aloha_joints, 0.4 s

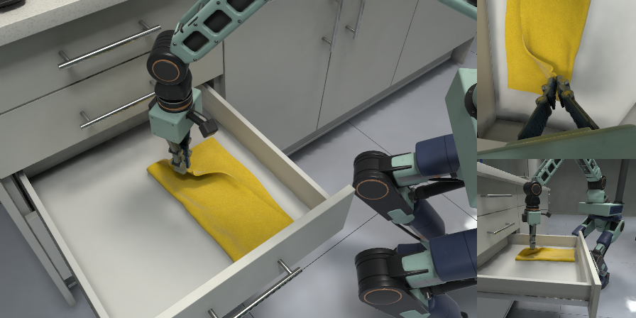R joints -9 57 -8 81 7 41 17, 617 32 558, 3 -4 -100, 29 96 -3, 5. Torso joints 130. Camera 417 641 1302, 9 -65 -76, -99 -13 0
[-0.163, 0.994, -0.139, 1.416, 0.118, 0.712, 0.293, 0.04, 0.130]

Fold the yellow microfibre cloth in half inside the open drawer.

[-0.103, 0.943, -0.123, 1.511, 0.074, 0.645, 0.163, 0.00, 0.130]
